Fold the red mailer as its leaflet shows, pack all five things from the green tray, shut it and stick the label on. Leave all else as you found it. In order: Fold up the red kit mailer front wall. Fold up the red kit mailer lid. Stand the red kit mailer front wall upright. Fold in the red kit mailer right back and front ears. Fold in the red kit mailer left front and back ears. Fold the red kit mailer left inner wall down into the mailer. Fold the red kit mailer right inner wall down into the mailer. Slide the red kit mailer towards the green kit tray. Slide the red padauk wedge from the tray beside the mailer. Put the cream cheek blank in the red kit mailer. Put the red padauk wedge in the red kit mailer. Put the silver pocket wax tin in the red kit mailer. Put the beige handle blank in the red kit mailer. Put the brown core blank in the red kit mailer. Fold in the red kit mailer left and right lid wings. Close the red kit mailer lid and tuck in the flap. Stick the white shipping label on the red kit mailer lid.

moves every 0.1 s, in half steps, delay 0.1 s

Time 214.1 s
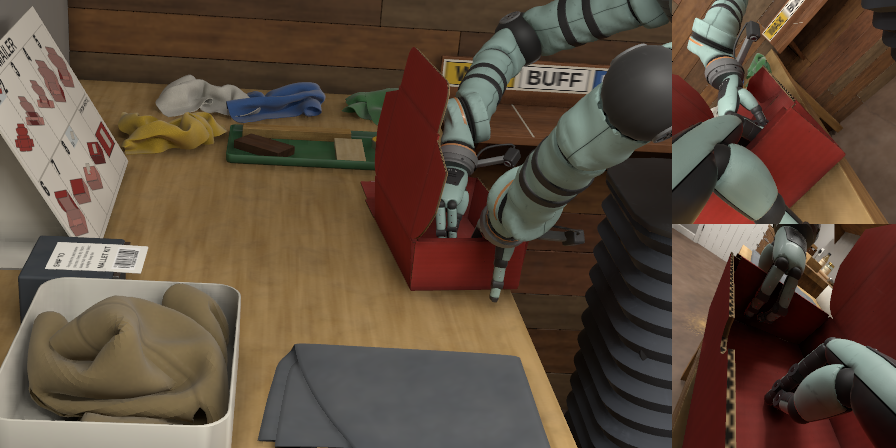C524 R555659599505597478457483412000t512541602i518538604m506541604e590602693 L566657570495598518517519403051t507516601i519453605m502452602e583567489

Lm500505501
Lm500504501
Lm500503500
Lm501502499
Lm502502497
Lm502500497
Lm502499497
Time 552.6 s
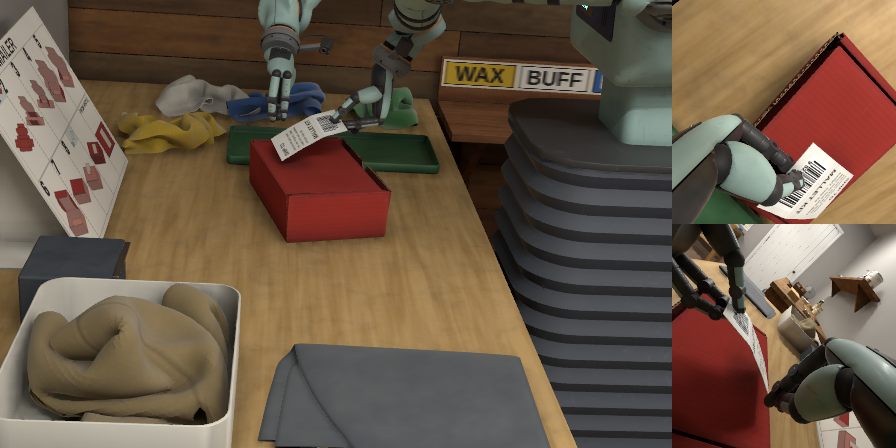C524 R488630653499595469494469405000t510542602i517535603m502542605e537548710 L511628640412540474462408489000t514467604i517459605m503460604e542557588

R510502477 L502508497
R510502477 L502508497t501484493i498511495m500504498
R508504476 L503508500i500512495
R508504476 L504506501501498498500
R507502478 L506504499502498497500t501485494i500514494
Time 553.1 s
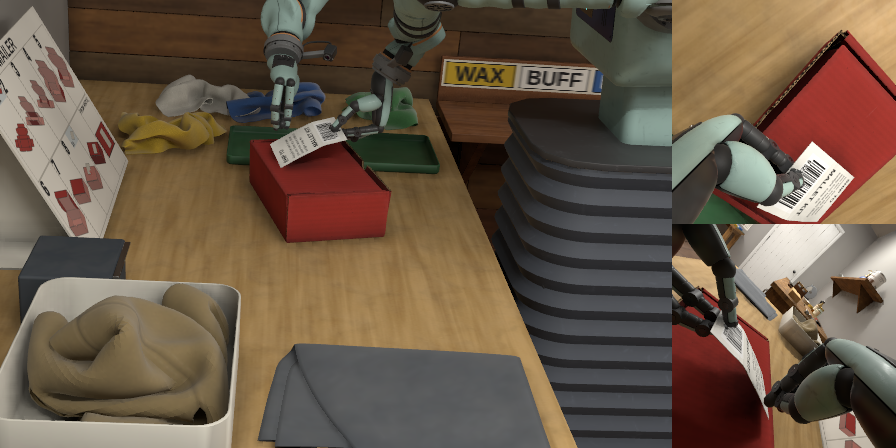C524 R490632646500595469494469405000t510542602i517535603m502542605e536549708 L511632640412540474462408489000t514466603i516458605m503459604e542559588

R508502476 L507502498501500496500i502515493m501503499
R511502476 L506502499i501514494
R510502477 L504504501502500497500t500484493i499510496m501504498
R508502476 L506504499502500497500
R507502478 L504504498m500505497
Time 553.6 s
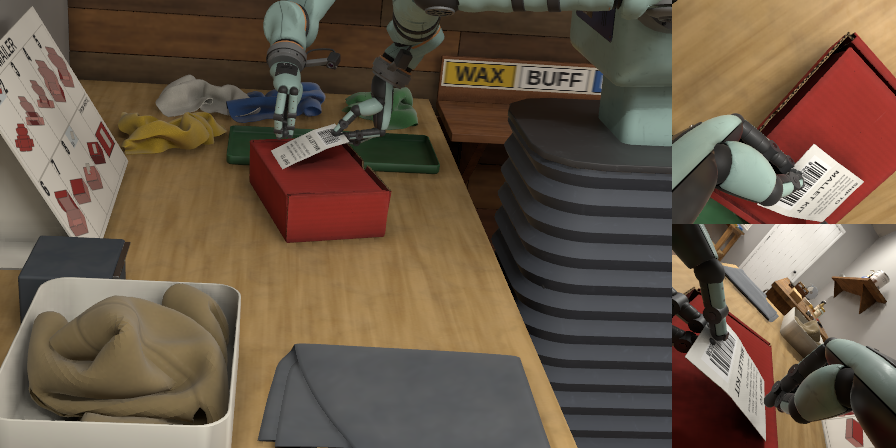C524 R491634640499595469494469405000t510542602i517535603m502542605e535551705 L512634640414543474459410488000t514467604i517459605m504459605e542561588

R506500482 L502504497500500497500i497508497m500506497
R504498488 L500502497501500496500i497506497
R503504492 L500502497i498508497
R504508495 L500502497i499511495m501505497
R504510495
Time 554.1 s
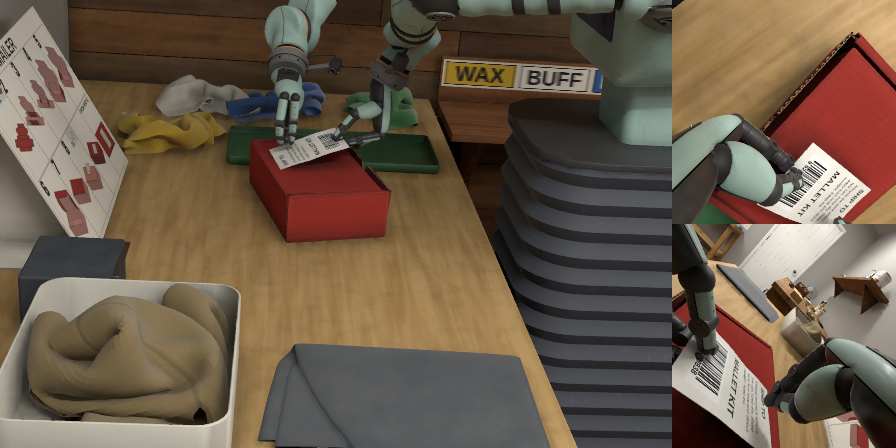C524 R492635636500595469494469405000t510542602i517535603m502542605e535552703 L512636640415546474456411487000t514466603i518458605m503459605e542562587

R505512494 L502498497i497509496
R504512495 Li496505498m500507496
R502512497
R502508497 Li497508497m501506497
R502504497 Li497511496m501504498
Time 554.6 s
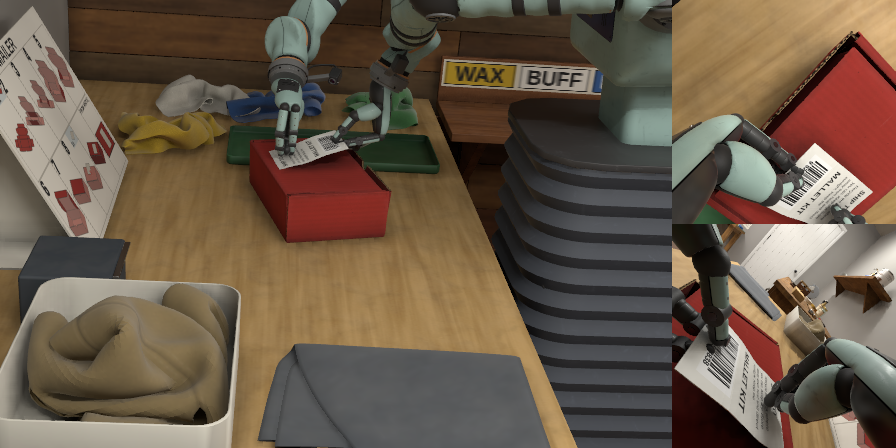C524 R492639636500595469494469405000t510542602i517535603m502542605e534556702 L512636640415546474456411487000t514466603i519458605m502459605e542562587

R504504498
R503504500 Lm501506497
R503504500
R503504500 L503498500
R503504500 Lt501485494i498511495m500508496
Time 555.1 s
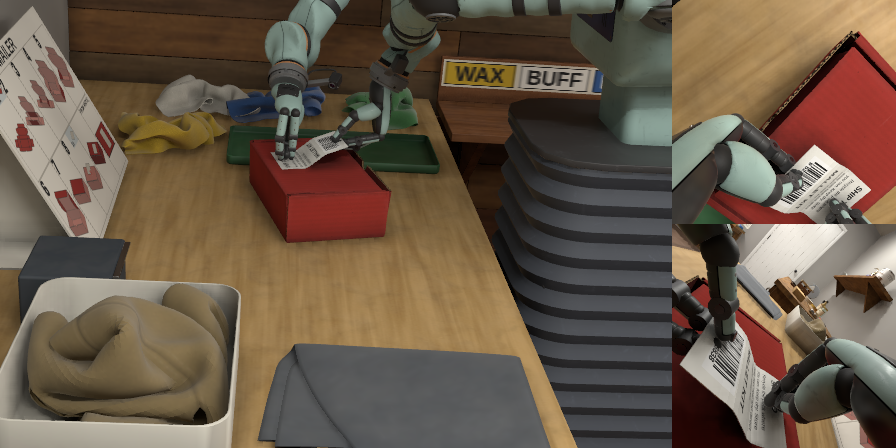C524 R492641635499595469494469405000t510542602i517535603m502542605e535557702 L512636640415546474456411487000t513466603i518459605m504458605e542562587

hold
Rm502493497 Li500512494
Li502514494m501506497
hold
Li500511495m500506496
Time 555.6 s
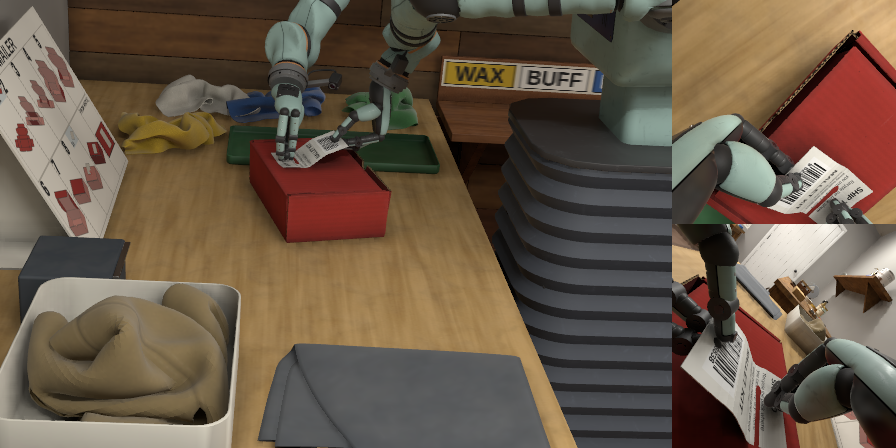C524 R492641635499595469494469405000t511542602i517535603m503542605e535557702 L512636640415546474456411487000t512467604i516459605m504459605e542563587

Lt502488496i500508497m500505497
Lt501496498i500502499m500501499
Lt500501500i501499500m500499500
Lt500501500m500499500
Lt500501500i500497501m500498500
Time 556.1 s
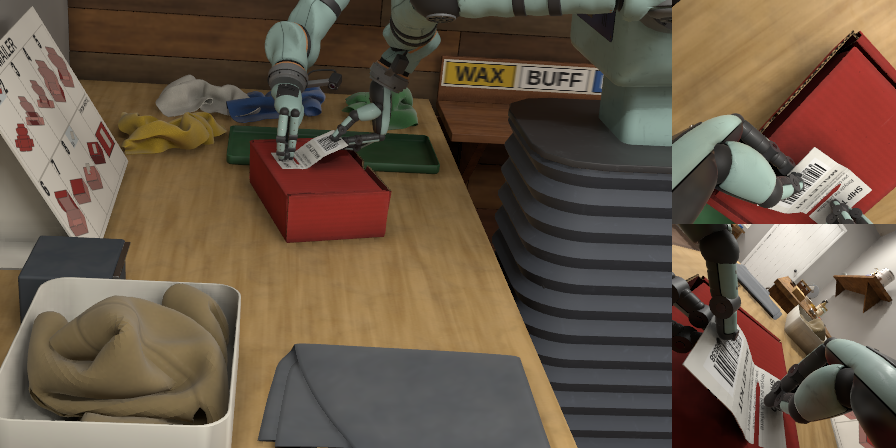C524 R492641636499595469494469405000t511542602i517535603m503542605e535557702 L512636640415546474456411487000t512469604i517460605m504458605e542562587

Lt500501500i500495501m501497500
Lt500505499i500490500m501492500
Lt500506500i500486500m500492500
Lt500504500i501485499
Lt500500501i501490498
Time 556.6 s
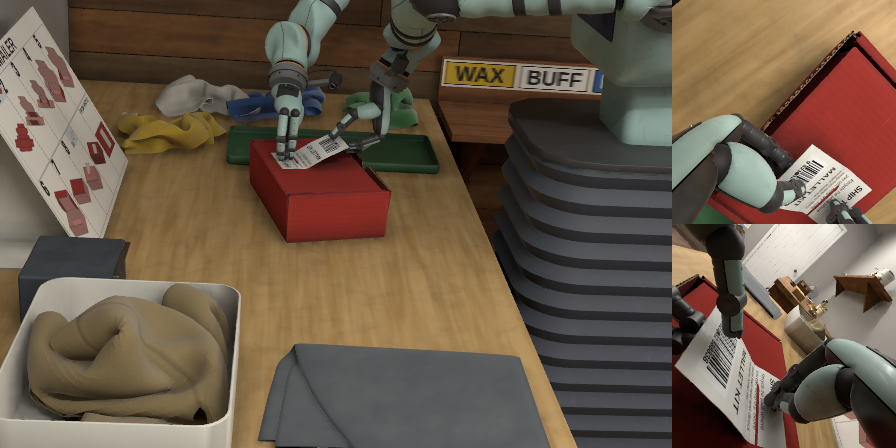C524 R492641636499595469494469405000t511542602i517535603m503542605e535557702 L512636640415546474456411487006t512472604i517455606m505453605e542562587

Lt501498501i501498500m499499500
Li500504501
L502494497i500505501
hold
L501494498
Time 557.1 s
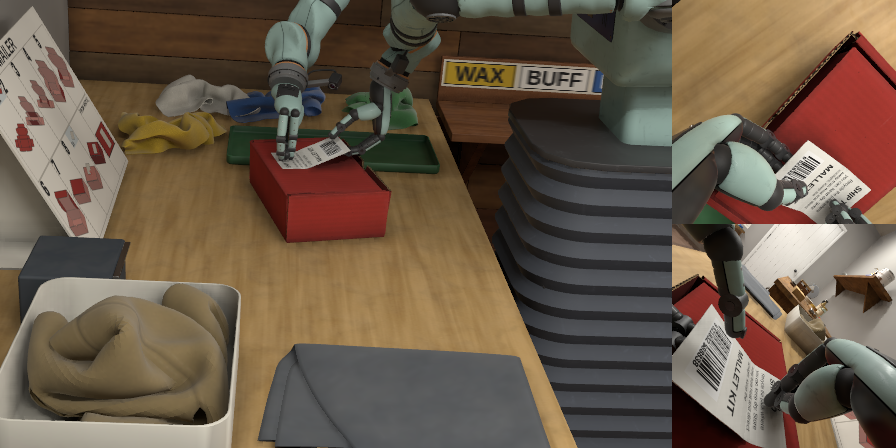C524 R492641635499595469494469405000t511542602i517535603m503542605e535557702 L512636640415546474456411487013t513473605i517447605m503448605e542562587

L503492500
hold
L509494502
L516496502i500501500
L520496503
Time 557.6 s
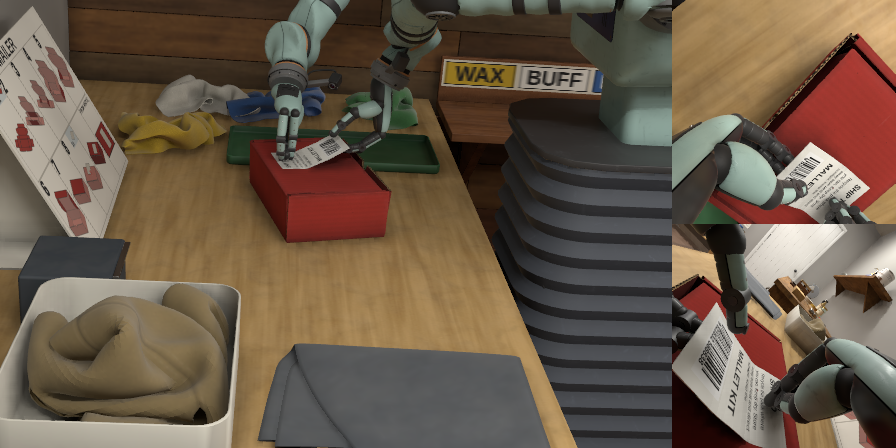C524 R492641635499595469494469405000t511542602i517535603m503542605e535557702 L512635640415546474456411487013t513473605i518448605m503448605e542562587

L522494504
L524496505501500498500
L524498505
L524496505
L521494506
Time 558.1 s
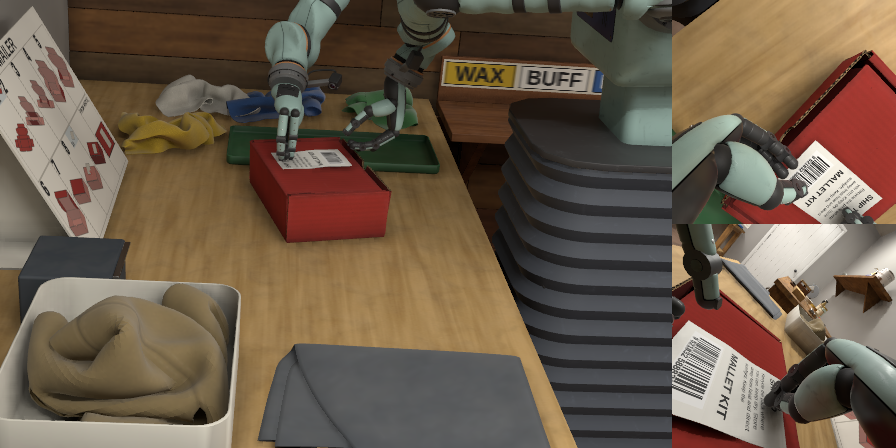C524 R492641636499595469494469405000t511542602i517535603m503542605e535557702 L518635642415546475456411487012t513473605i518449605m503448605e542561589

L521496506
L522496507
L518496503
L512496501
hold
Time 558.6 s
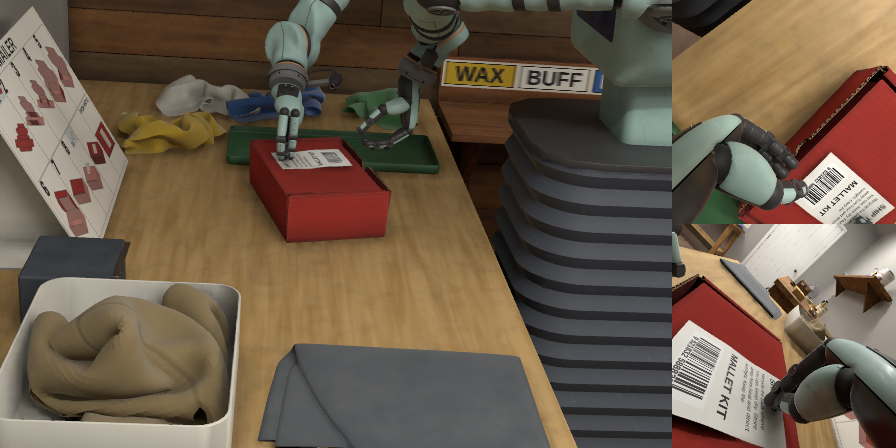C524 R492641636499595469494469405000t511542602i517535603m503542605e535557702 L524634644415546475456411487012t513473605i518449605m503448605e543561591

L503498500
hold
hold
R505504494 L506486492t500502500i500498500m500498500
R507504490 L509474484t500508500i500492500m500492500
R507504488t504512494 L511466478t500513500i500487500m500487500
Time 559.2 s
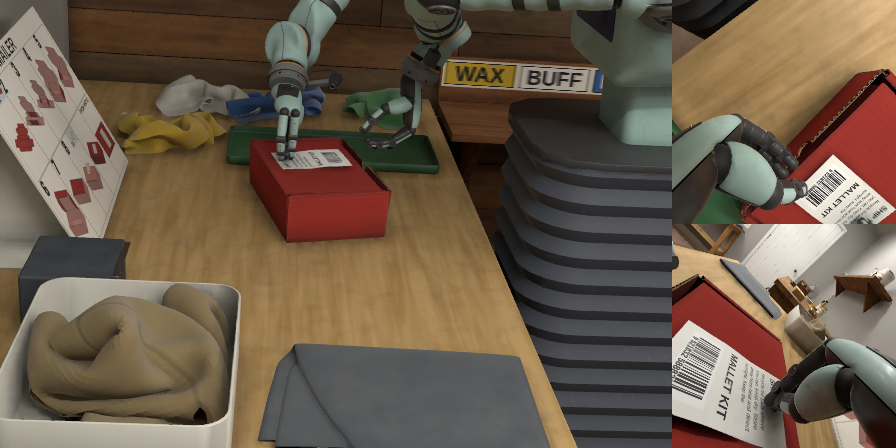C524 R492641635499595469494469405000t511542602i517535603m504542605e535557702 L525633644415546475456411487013t513473605i518448605m503448605e543560591

R508504486 L513462472t500517500i500483500m500484500
R508504486 L515464466499500502500t500518499i500482500m500484500
R507504488 L514468461499502502500t500519500i500482500m500482500
R507502488 L514474458500504500500t500518499i500483499m500482500
R507502488 L514480455500504500500t500514499i500487499m500485500
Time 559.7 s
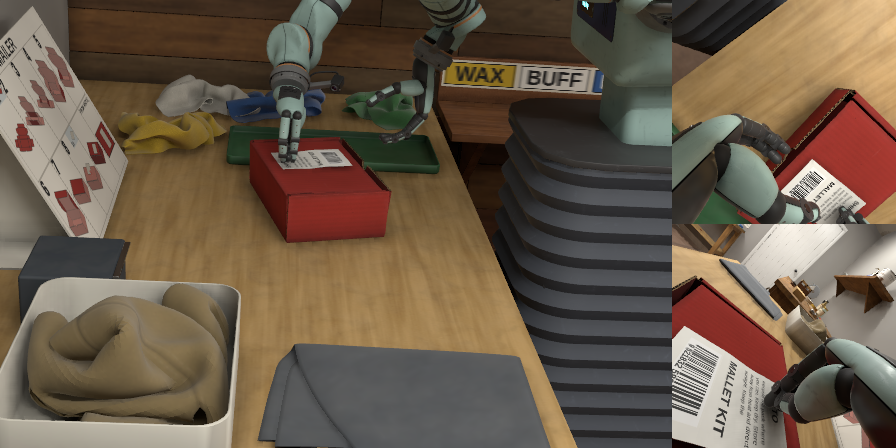C524 R493641633499595469494469405000t511542602i517535603m504542604e534557701 L528624636414546476456411488059t513496605i518424606m503425606e541552584

R507504488 L516484452499504502500t500508498
R507504488 L519488452499504502500
R507504488 L518488453499504502500
R507504488 L518488453499504502500
L518488453499504502500
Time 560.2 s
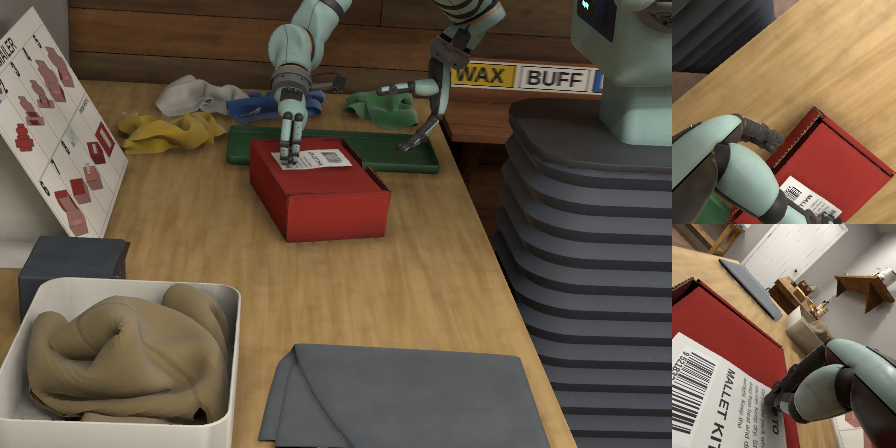C524 R494641631499595469494469405000t511542602i517535603m504541604e534557700 L532620624413545480457411490081t513510603i518411604m503410606e540547573

R505504494 L518488453499504502500
L518488453500504500500
L518488453500504500500
L519490452499504502500
L515490454499504502500
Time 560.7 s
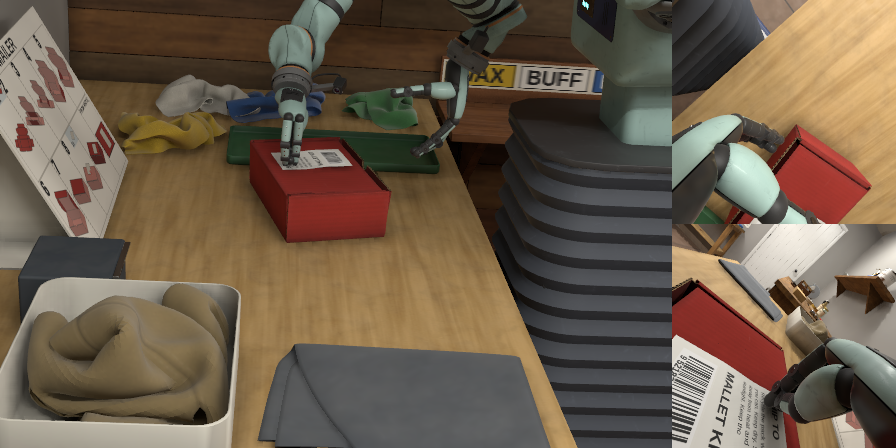C524 R494641630499595469494469405000t511542602i517535603m504541604e534557699 L537618612412544484457410492081t513511603i518411604m503410606e540543562

L512490464
L508492476500502500500
L504496488
hold
L501498498
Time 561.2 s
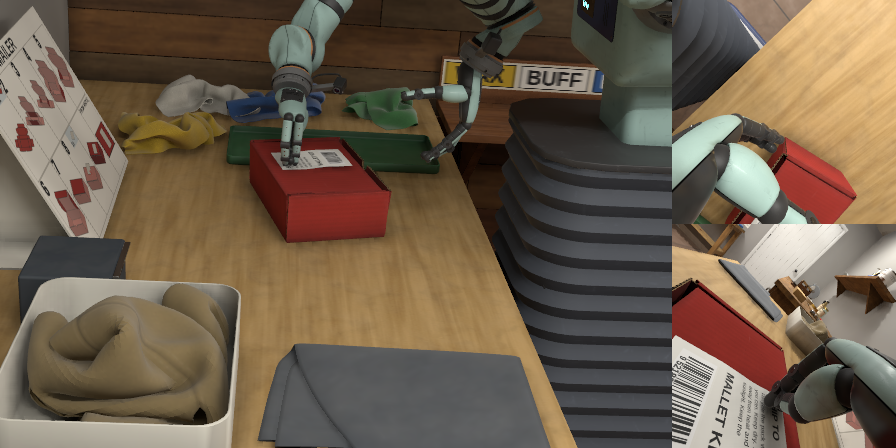C524 R494641630499595469494469405000t511542602i517535603m504541604e534557699 L540616604411543487457410493081t513511603i518411604m503410606e542541555

hold
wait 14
R503502502
R501502508
R496504515
R494504521
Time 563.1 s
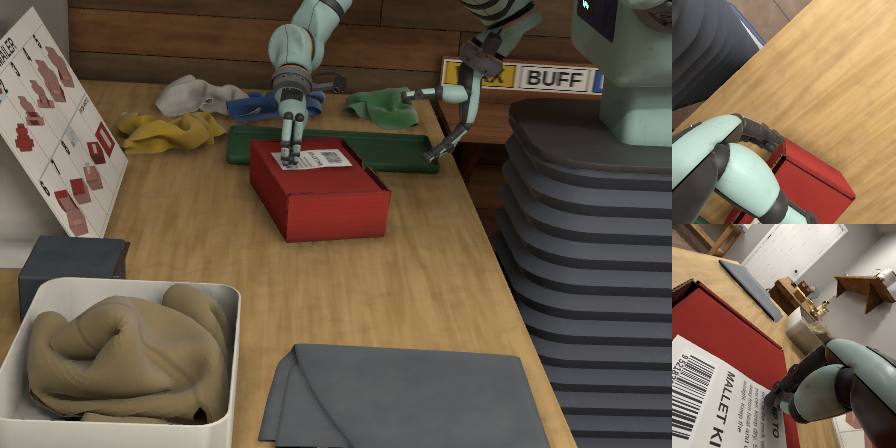C524 R494641631499595469494469405000t511542602i517535603m504543605e534557700 L540616603411543486457410493081t513511603i518411604m503410606e542541555

R495504524
R495504526
R495504526
R494504525
R493504522
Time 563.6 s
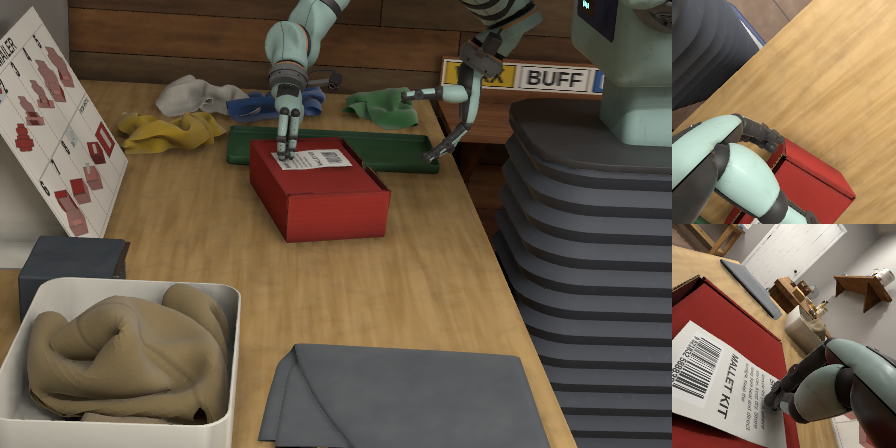C524 R492641636499595469494469405000t511542602i517535603m504543605e535557702 L540616603411543486457410493081t513511603i518411604m503410606e542541555

R495504524
R499504524
R506502522
R514504518
R520504513
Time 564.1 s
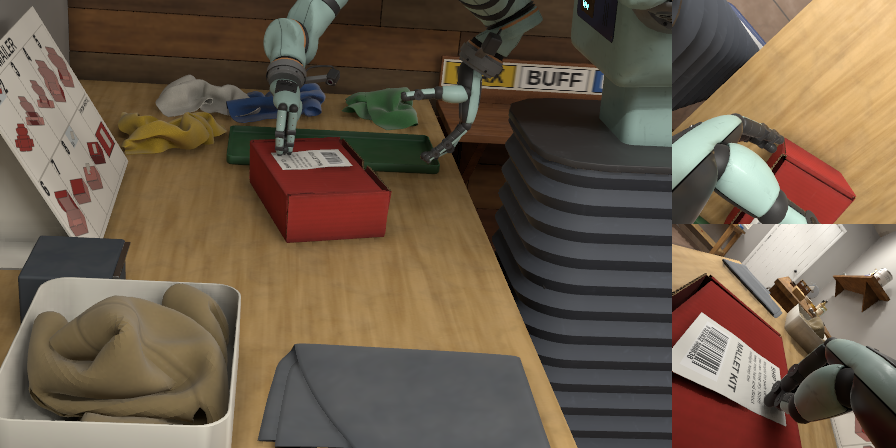C524 R492641642499595469494469405000t511542602i517535603m504543605e535557705 L540616603411543486457410493081t513511603i518411604m503410606e542541555

R526504509
R527504508
R527504508
R525502506
R523502500
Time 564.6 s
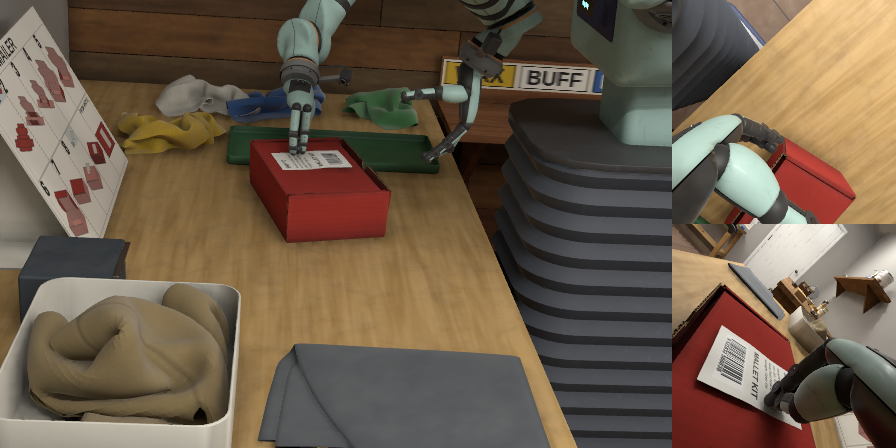C524 R497641644499595469494469405000t511542602i517535603m504543605e537556710 L540616603411543486457410493081t513511603i518411604m503410606e542541555

R522502491
R518502483
R514502478
R511502476
R511502476
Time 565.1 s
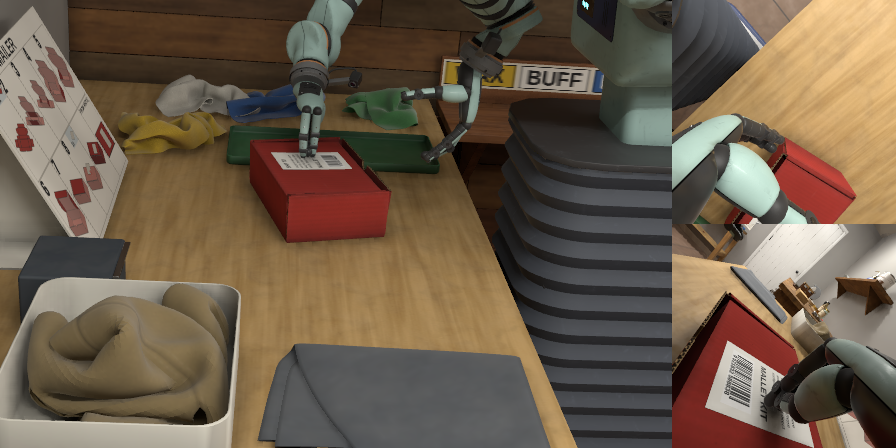C524 R501641642499595469494469405000t511542602i517535603m504542605e537555711 L540616604411543486457410493081t513511603i518411604m503410606e542541555

R510502477
R511502476
R511502476
R510502477
R511502478
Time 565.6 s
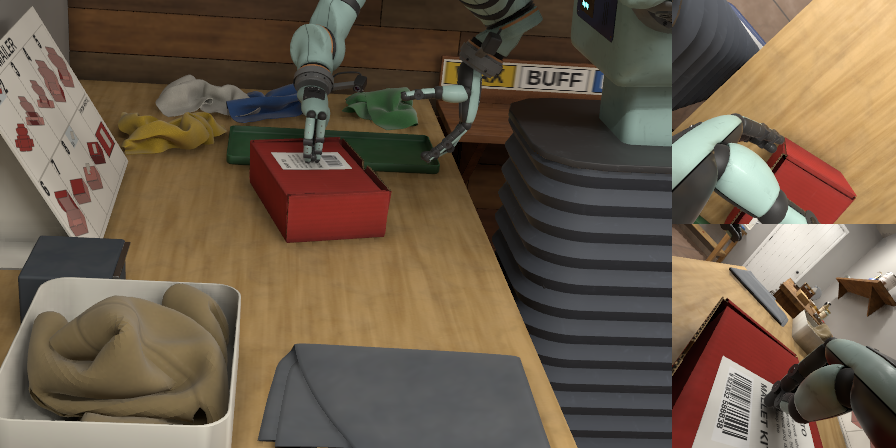C524 R503641636499595469494469405000t511542602i517535603m504542605e536556709 L540616604411543486457410493081t513511603i518411604m503410606e542541555

R516502479
R520502487
R522502497
R526502502
R526502505
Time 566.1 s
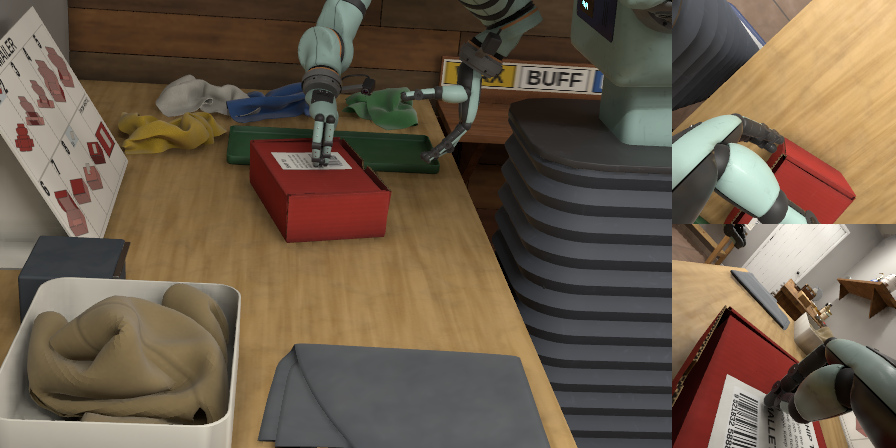C524 R507641632499595469494469405000t511542602i517535603m504542605e536556709 L539616603411543486457410493081t513511603i518411604m503410606e542541555

R527502508
R527502508
R523502510
R519504512
R510504517
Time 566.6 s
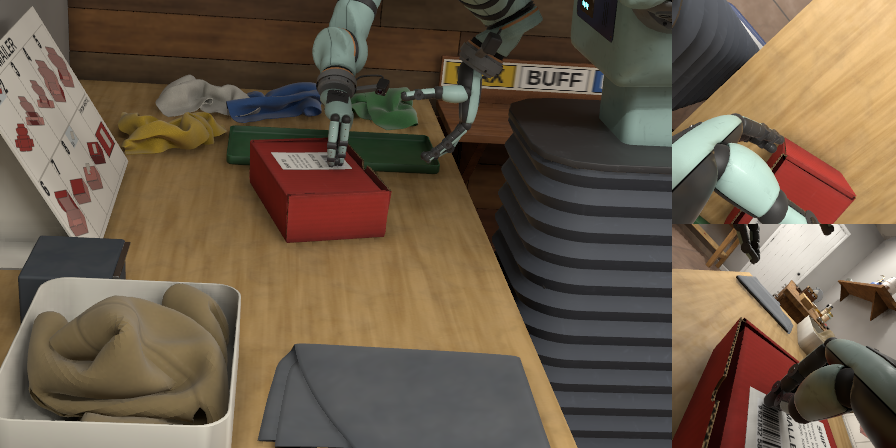C524 R512641634499595469494469405000t511542602i517535603m504543605e538556714 L540616603411543486457410493081t513511603i518411604m503410606e542541555

R502502521
R495504524
R493504522
R494502525
R494502525
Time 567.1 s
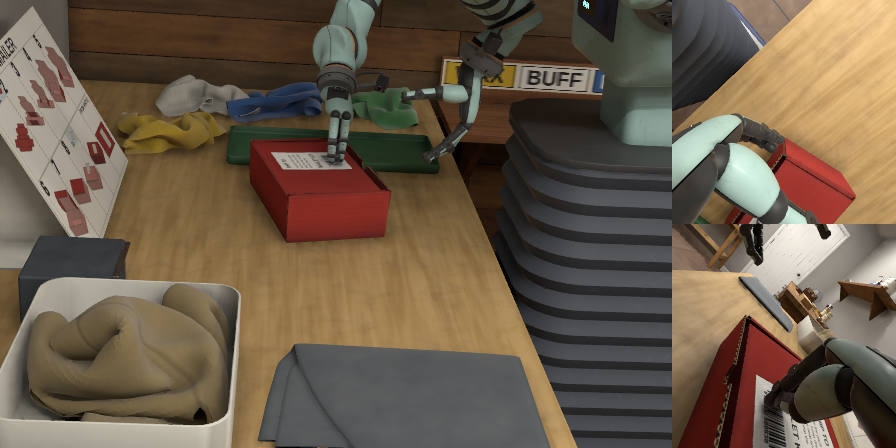C524 R512641639499595469494469405000t511542602i517535603m504543605e539556717 L540616603411543486457410493081t513511603i518411604m503410606e542541555

R495504524
R495504524
R495504524
R495504524
R496504519
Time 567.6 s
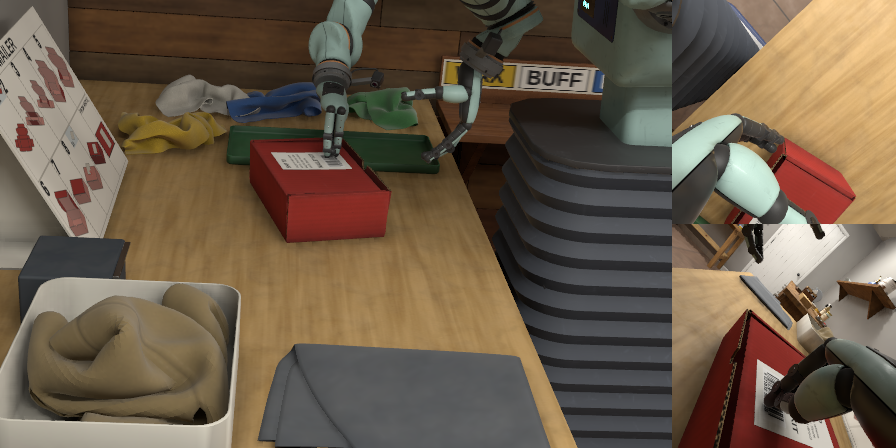C524 R510641645499595469494469405000t511542602i517535603m504543605e540555719 L540616603411543486457410493081t513511603i518411604m503410606e542541555

R498504513
hold
hold
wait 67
R497502498
R493502492
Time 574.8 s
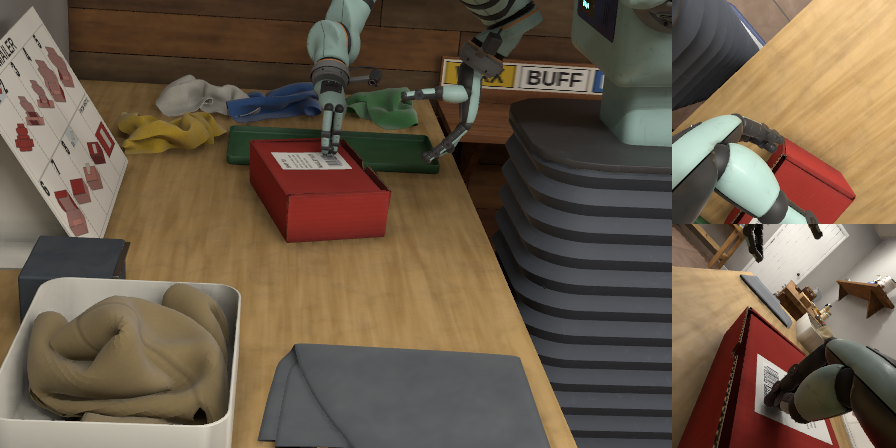C524 R510641647499595469494469405000t511542602i517535603m504543605e541554720 L540616603411543486457410493081t513511603i518411604m503410606e542541555

R491502486
R490500480
R490500477
R488500476
R487502478
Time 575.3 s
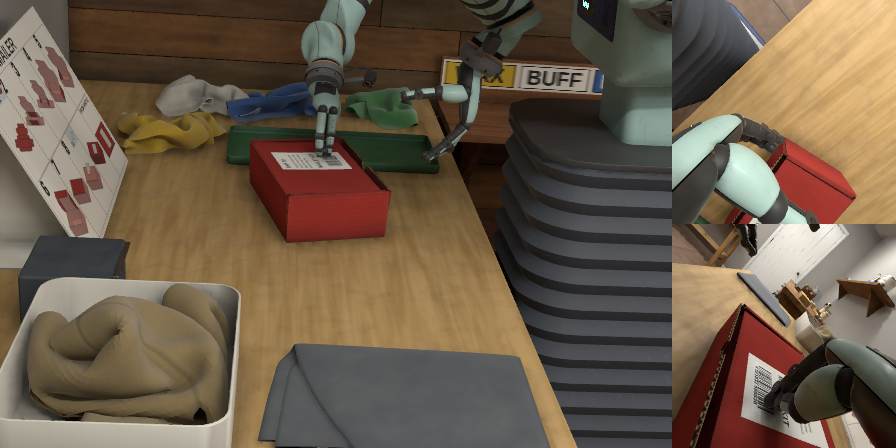C524 R507641644499595469494469405000t511542602i517535603m504542605e539555716 L540616604411543486457410493081t513511603i518411604m503410606e542541555

R488502479
R488502479e492504471
R488502479
R487502478
R487502478
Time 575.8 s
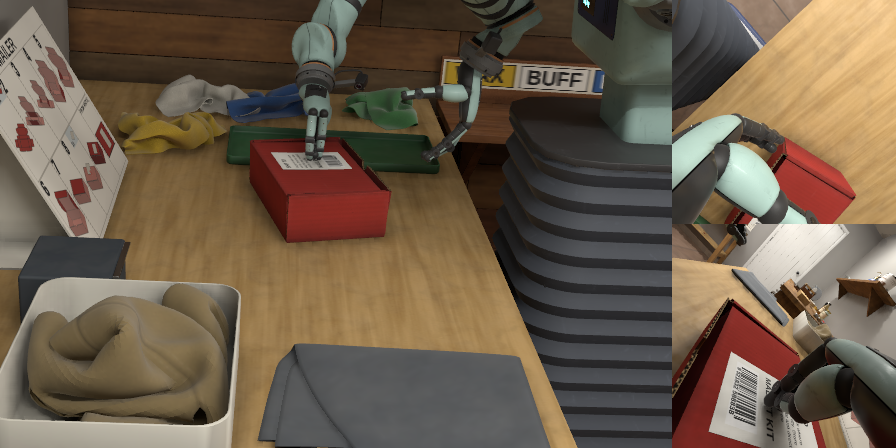C524 R503641638499595469494469405000t511542602i517535603m504542605e537555710 L540616604411543486457410493081t513511603i518411604m503410606e542540555

R487502478
R488500479
R488502479
R487502478
R487502478
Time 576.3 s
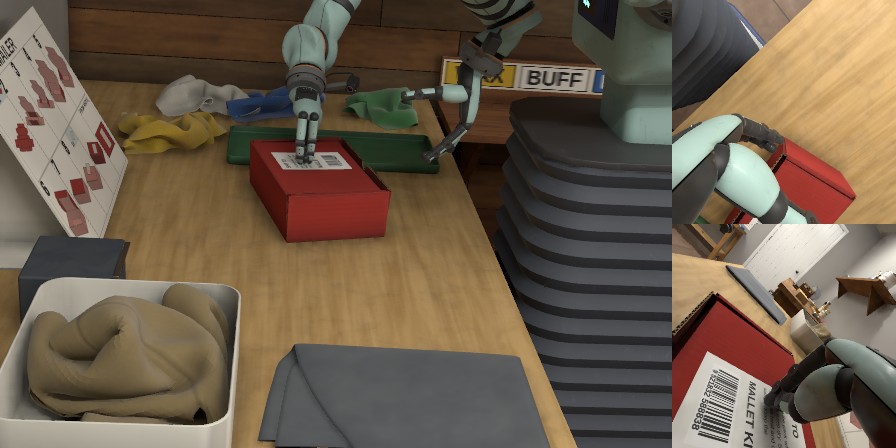C524 R500641634499595469494469405000t511542602i517535603m504542605e535556704 L540616604411543486457410493081t513511603i518411604m503410606e542540555

R486502479
R486502479
R487502480
R490502483
R494504488
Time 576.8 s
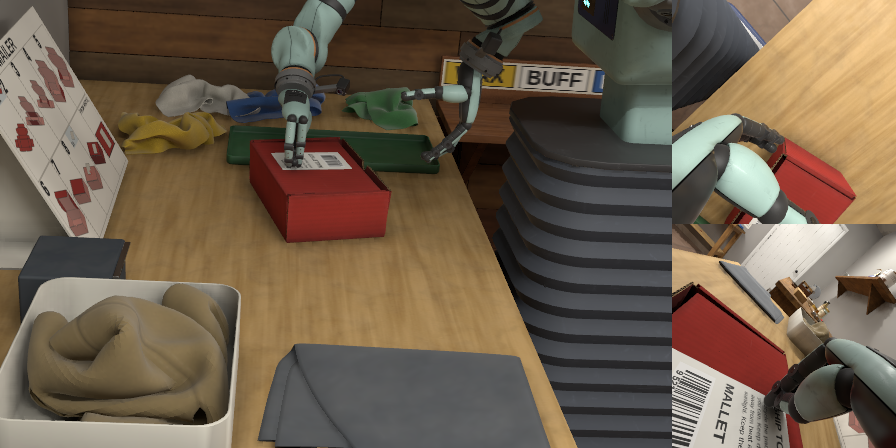C524 R495641628499595469494469405000t511542602i517535603m504542604e534558698 L540616603411543486457410493081t513511603i518411604m503410606e542540555

hold
hold
hold
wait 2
R501494498
R501484498
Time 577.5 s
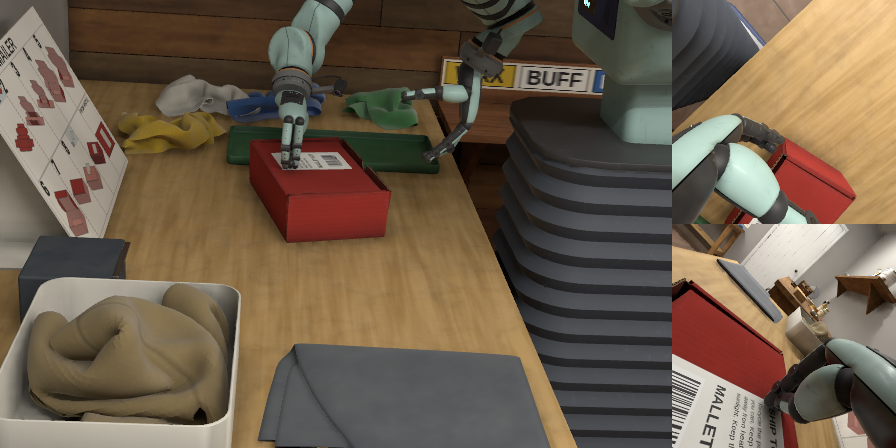C524 R494641627499595469494469405000t511542602i517535603m504542605e534558697 L540616604411543486457410493081t513511603i518411604m503410606e542541555

R500476497
R500472500
R503472502
R504474501
R503482500
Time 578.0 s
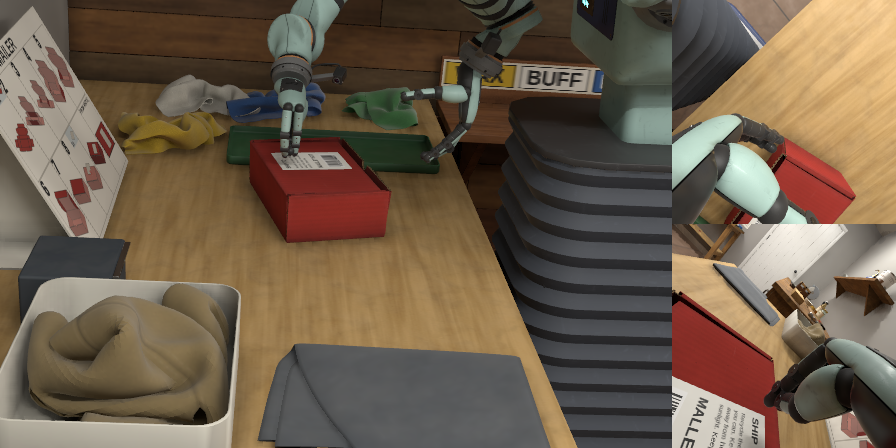C524 R494635627499595469494469405000t511542602i517535603m504542605e534553698 L540616603411543486457410493081t513511603i518411604m503410606e542540555

hold
hold
hold
hold
hold
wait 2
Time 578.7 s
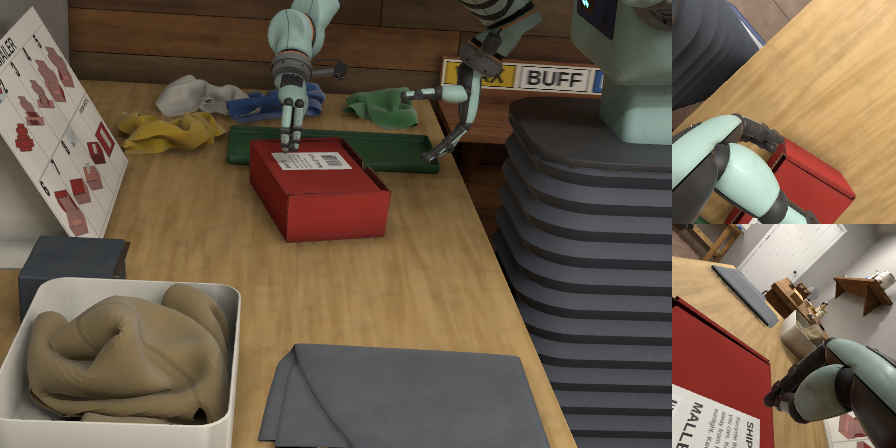C524 R494634626499595469494469405000t511542602i517535603m504542605e534552698 L540616603411543486457410493081t513511603i518411604m503410606e542540555

hold
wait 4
R500482510
R497464520t503502500i500503501m500502500
R496452529t501475505i502526506m499525503
R496446539500502500500t501458504i502548503m500540501
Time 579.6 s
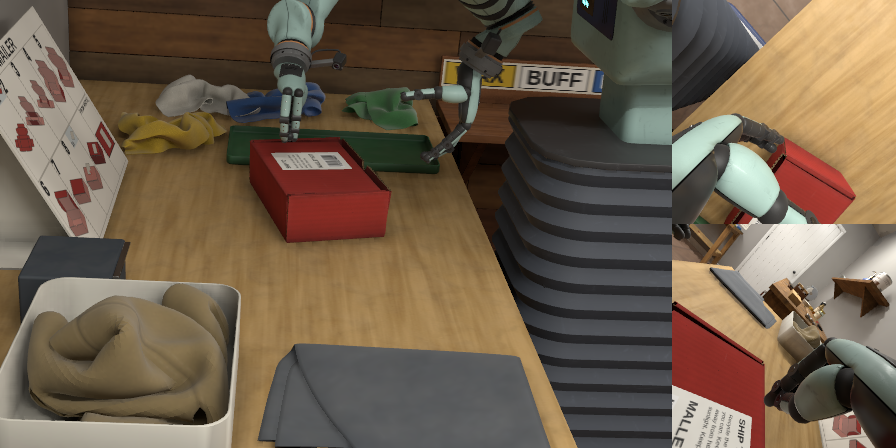C524 R493629629499595469494469405000t511542602i518537603m503544606e534549700 L539616603411543486457410493081t513511603i518411604m503410606e542540555

R499452552497506500500t501454503i502547501m500541499
R504464561497508500500t502466497i498529496
R508472566498508499500i498513497
R508476569498508499500
R508476569497510500500t500496499
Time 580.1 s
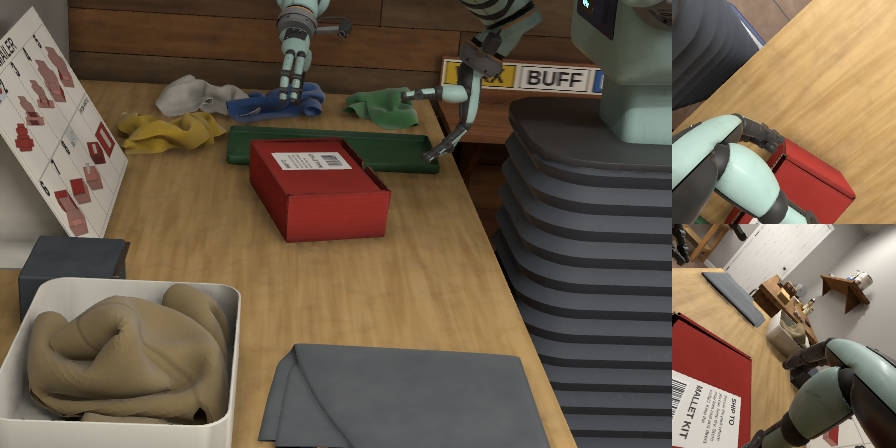C524 R493619645497595467488467406081t513492604i518588605m503589606e539539713 L540616603411543486457410493081t513511603i518411604m503410606e542540555

R511476568497510500500e526482549
R511478568497510500500
R510478567497510500500
R508478566498510499500
R508476566498510499500
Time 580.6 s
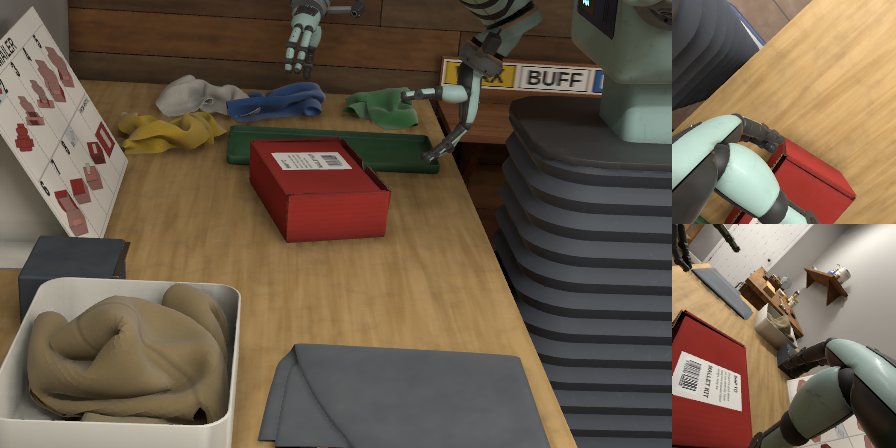C524 R495613665492593465479464409081t513489603i518589604m503589606e548534728 L540616604411543486457410493081t513511603i518411604m503410606e542540555

R508476566497510500500
R510476563497510500500e537496540
R510480547
R507486530500504500500
R503492512
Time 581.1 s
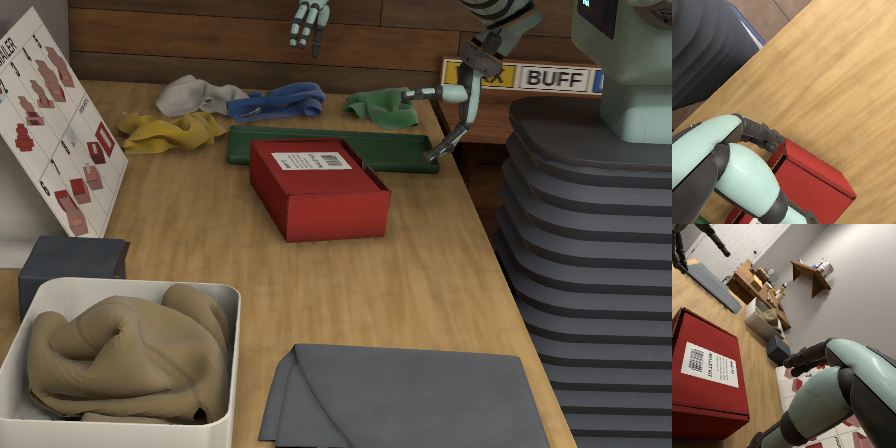C524 R497608681490593464472463412081t513489603i518589604m503589606e558531739 L540616604411543486457410493081t513511603i518411604m503410606e542540555

R502496501
hold
hold
hold
hold
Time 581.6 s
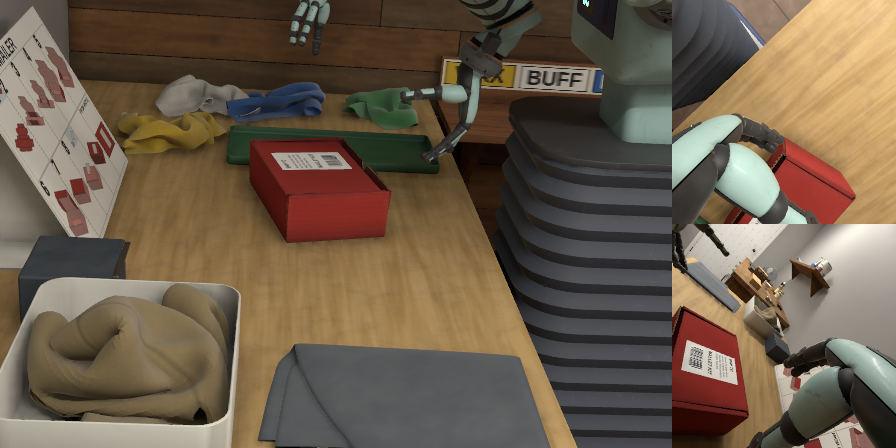C524 R497608682489593464471463412081t513489603i518589604m503589606e559531740 L539616604411543486457410493081t513511603i518411604m503410606e542540555

R504496498
hold
R502496497
hold
hold
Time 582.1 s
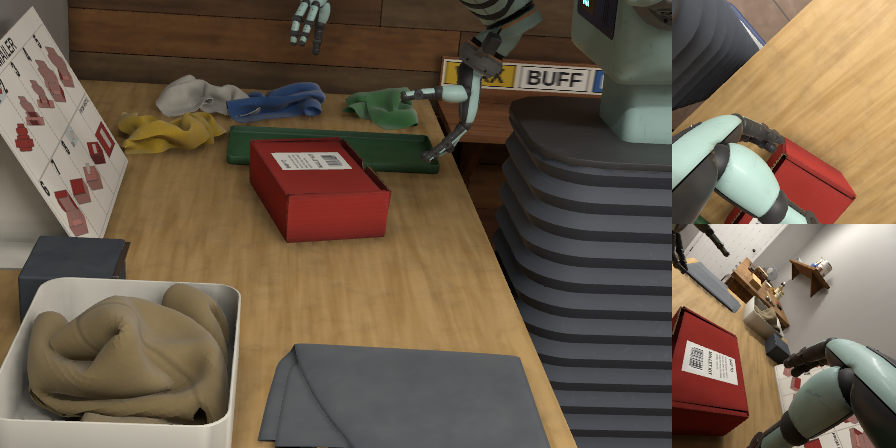C524 R497608682489593464471463412081t513489603i518589604m503589606e559531740 L539616604411543486457410493081t513511603i518411604m503410606e542540555

hold
hold
hold
hold
hold
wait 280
done
